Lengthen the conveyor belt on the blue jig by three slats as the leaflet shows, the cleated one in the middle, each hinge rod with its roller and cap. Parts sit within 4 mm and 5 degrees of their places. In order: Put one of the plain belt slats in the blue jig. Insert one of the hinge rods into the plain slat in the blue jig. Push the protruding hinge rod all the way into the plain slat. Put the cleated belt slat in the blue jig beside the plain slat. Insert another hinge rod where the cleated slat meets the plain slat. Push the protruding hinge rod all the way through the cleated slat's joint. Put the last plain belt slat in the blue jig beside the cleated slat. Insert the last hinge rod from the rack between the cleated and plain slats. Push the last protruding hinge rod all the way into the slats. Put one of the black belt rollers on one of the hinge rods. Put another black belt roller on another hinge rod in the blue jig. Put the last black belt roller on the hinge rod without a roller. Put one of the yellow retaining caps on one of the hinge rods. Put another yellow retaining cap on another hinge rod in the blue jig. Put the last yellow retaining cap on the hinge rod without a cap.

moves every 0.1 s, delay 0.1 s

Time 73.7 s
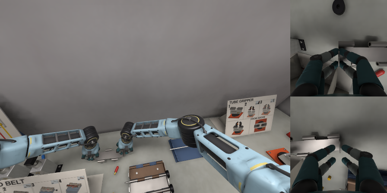C541 R466677319475597496595525516014t519485631i519515631m481516631r481485631e543589300 L417676308477597493595524518000t519507630i519494631m481494630r481507631e392573267

hold
hold
Lt500481489m500530478
hold
hold
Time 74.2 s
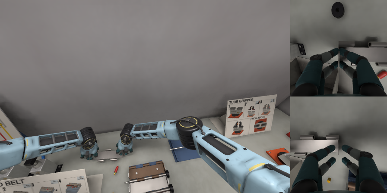C541 R465678319475597497595526516014t519485631i519515631m481516631r481485631e542590300 L415677309478597495596523517000t519507630i519494631m481494630r481507630e391573267

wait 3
R502499499
hold
hold
R502499499
hold
hold
R498507499500500502500
R494514499500501503500
R493519499
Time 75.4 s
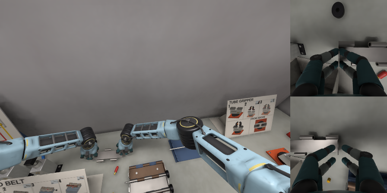C541 R465679319474596497595526516014t519485631i519515631m481516631r481485631e542591299 L415677309478597495596523517000t519507630i519494631m481494630r481507630e391573267

R495520499
R498516499
R500512498t500505500i500496500m500496500r500505500
R501507498
R501504498t500505500r500505500
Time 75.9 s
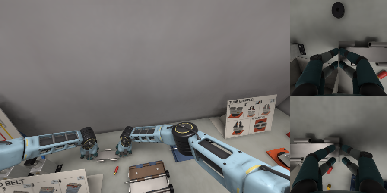C541 R463686319472596497595528516010t519487631i519513631m481514631r481487631e538594295 L415677309478597495596523517000t519507630i519494631m481494630r481507630e391573267

Rt500505500i500496500m500496500r500505500
Rt500505500i500496500m500496500r500505500
Rt500505500i500496500m500496500r500505500
Rt500499500i500496501m500496501r500502500
Rt500501499i500499500m500499500r500502499
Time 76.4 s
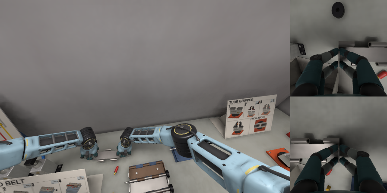C541 R463687319472596497595528516000t519492632i519509631m481509631r481492632e538594295 L415677309478597495596523517000t519507630i519494631m481494630r481507630e391573267

Rt500510495i500487494m500488494r500514493
Rt500519490i500476485m500476485r500526484
Rt500523486i500469478m500470479r500533477
R502497499500500499500t500522487 L501499499500500498500
R501487499501500493500 L497499498500500492500
R502473499502500485500r500531478 L497498497501500485500
R515455494503500480500 L509489493502500480500
